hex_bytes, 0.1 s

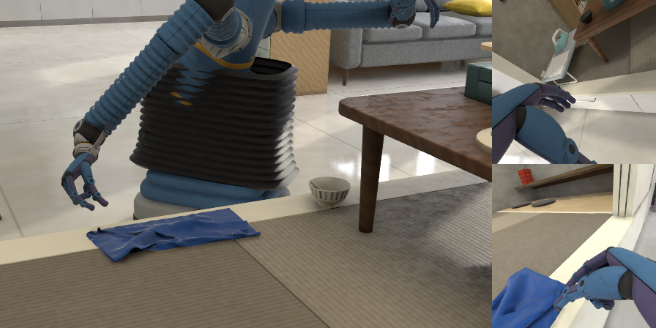R -354 685 1698, 55 62 -56, -74 5 -67, 6, tips 17 26 144, 15 59 142, 6 35 79, -9 31 71. L 551 322 2448, 0 100 0, -94 0 33, 116, tips 15 27 139, 23 -111 142, 6 -111 142, -10 -112 137. Camera 749, 1 32 95, 100 -2 0

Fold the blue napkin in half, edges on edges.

8177DE80F8087E180BF5D800800800800800800800800800800800800800800800800800800000800800800800800800800800800800800800
